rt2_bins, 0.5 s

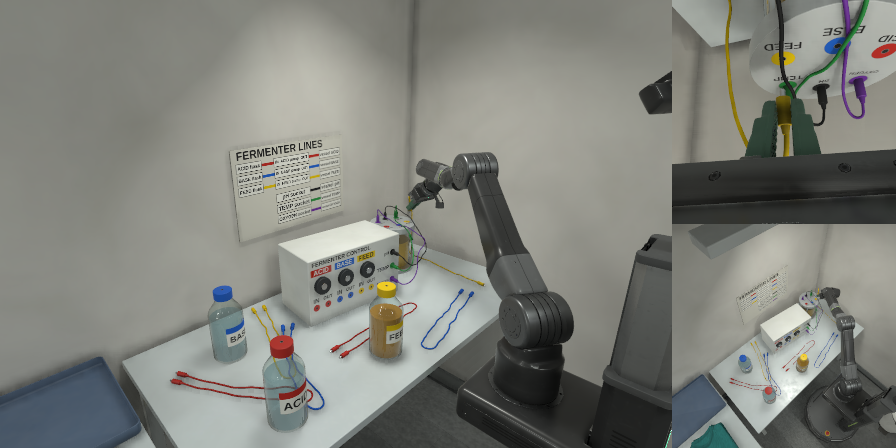R 754 -456 1030, 68 -10 -73, 16 99 1, 12. Base. Camera -224 863 1537, 70 -64 -33, -68 -73 -3

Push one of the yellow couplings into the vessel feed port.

0 136 108 112 126 131 131 255 128 128 128
